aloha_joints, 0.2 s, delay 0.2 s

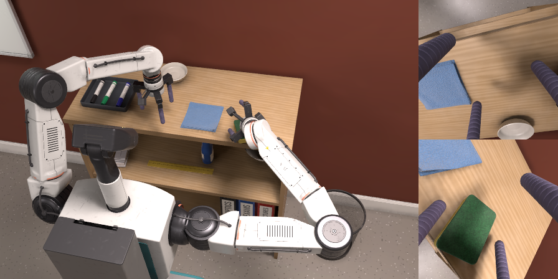R joints 99 89 95 135 59 57 -75, 582 -271 445, 76 34 -56, 51 23 83, 115. L joints 157 4 31 95 6 -80 56, 560 51 465, 0 0 -100, 0 100 0, 116. Torso joints 545. Camera -610 -492 1731, 63 19 -75, 23 -97 -6
[2.736, 0.074, 0.536, 1.661, 0.107, -1.388, 0.985, 1.00, 1.723, 1.547, 1.663, 2.354, 1.033, 0.998, -1.302, 0.99, 0.545]

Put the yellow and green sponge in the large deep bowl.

[2.737, 0.075, 0.536, 1.662, 0.108, -1.388, 0.985, 1.00, 1.694, 1.548, 1.624, 2.361, 0.983, 0.946, -1.258, 0.91, 0.545]
